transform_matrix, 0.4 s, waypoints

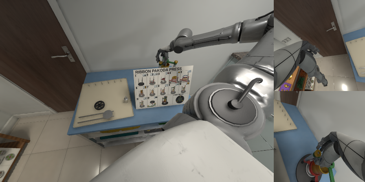R 537 -578 223, -1 -1 -100, 100 7 -1, 34, tips 15 26 134, 26 76 136, 6 76 135, -11 44 71. L 583 313 465, 0 0 -100, -100 0 0, 104, tips 9 10 133, 25 -112 135, 7 -113 135, -11 -113 131. Base. Head -35 50. Camera 117 -45 641, 52 -36 -77, -57 -82 0
right matrix: -0.071 0.997 -0.014 0.537 0.997 0.071 -0.009 -0.578 -0.008 -0.014 -1.000 0.223; gripper: 0.034; thumb: 0.015 0.026 0.134; index: 0.026 0.076 0.136; middle: 0.006 0.076 0.135; ring: -0.011 0.044 0.071
left matrix: 0.001 -1.000 -0.003 0.583 -1.000 -0.001 0.000 0.313 0.000 0.003 -1.000 0.465; gripper: 0.104; thumb: 0.009 0.010 0.133; index: 0.025 -0.112 0.135; middle: 0.007 -0.113 0.135; ring: -0.011 -0.113 0.131
base: 0.000 0.000 0.000
head: -0.611 0.879

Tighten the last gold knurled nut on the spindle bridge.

right matrix: -0.560 0.828 -0.007 0.538 0.828 0.560 -0.008 -0.579 -0.003 -0.010 -1.000 0.224; gripper: 0.024; thumb: 0.015 0.030 0.134; index: 0.026 0.071 0.136; middle: 0.006 0.069 0.135
left matrix: 0.001 -1.000 -0.003 0.583 -1.000 -0.001 0.001 0.313 -0.001 0.003 -1.000 0.465
head: -0.609 0.879
